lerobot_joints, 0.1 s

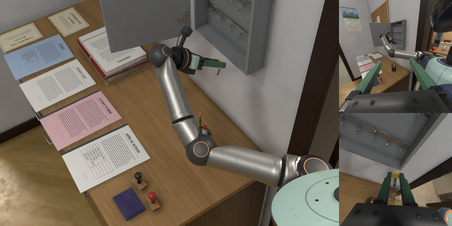R joints 95 -1 56 60 44 101 39, 344 -564 1270, -65 -54 -53, -74 60 29, 22. L joints 56 28 14 133 -67 86 14, 270 111 1347, 12 -99 -7, -99 -13 5, 80. Torso joints 382. Camera 221 444 2206, 18 -63 -75, -97 -22 -6
{"right_j1.pos": 95.0, "right_j2.pos": -0.9, "right_j3.pos": 56.5, "right_j4.pos": 60.2, "right_j5.pos": 44.3, "right_j6.pos": 100.8, "right_j7.pos": 39.4, "right_grip.pos": 28, "left_j1.pos": 56.3, "left_j2.pos": 27.9, "left_j3.pos": 13.9, "left_j4.pos": 133.1, "left_j5.pos": -66.6, "left_j6.pos": 85.8, "left_j7.pos": 14.4, "left_grip.pos": 100, "t1.pos": 382.3}

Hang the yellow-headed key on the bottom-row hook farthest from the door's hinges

{"right_j1.pos": 93.8, "right_j2.pos": 1.7, "right_j3.pos": 52.9, "right_j4.pos": 60.8, "right_j5.pos": 44.7, "right_j6.pos": 98.9, "right_j7.pos": 49.1, "right_grip.pos": 23, "left_j1.pos": 56.3, "left_j2.pos": 27.9, "left_j3.pos": 13.9, "left_j4.pos": 133.1, "left_j5.pos": -66.7, "left_j6.pos": 85.8, "left_j7.pos": 14.4, "left_grip.pos": 100, "t1.pos": 382.3}
